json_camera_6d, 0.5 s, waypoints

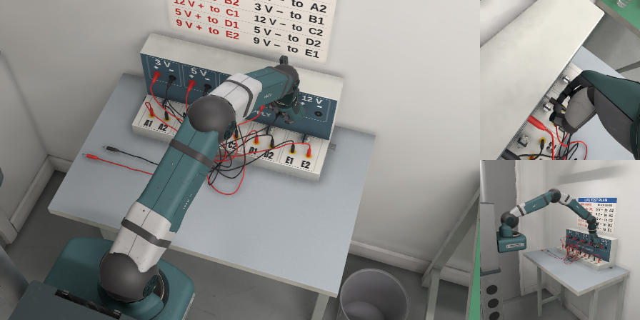R 106 -128 1733, -47 15 87, 80 47 36, 0, tips 19 34 107, 19 52 109, 7 45 63. Base. Camera 1517, 0 -55 -83
{"arm": {"position": [0.106, -0.128, 1.733], "rotation": [0.358, -0.868, 0.343, 0.804, 0.474, 0.360], "gripper": 0.000, "thumb": [0.019, 0.034, 0.107], "index": [0.019, 0.052, 0.109], "middle": [0.007, 0.045, 0.063]}, "base": [0.000, 0.000, 0.000]}

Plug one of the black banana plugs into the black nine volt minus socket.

{"arm": {"position": [0.107, -0.135, 1.738], "rotation": [0.406, -0.842, 0.355, 0.780, 0.522, 0.346], "gripper": 0.000, "thumb": [0.019, 0.043, 0.102], "index": [0.021, 0.042, 0.102], "middle": [0.007, 0.045, 0.063]}, "base": [0.000, 0.000, 0.000]}
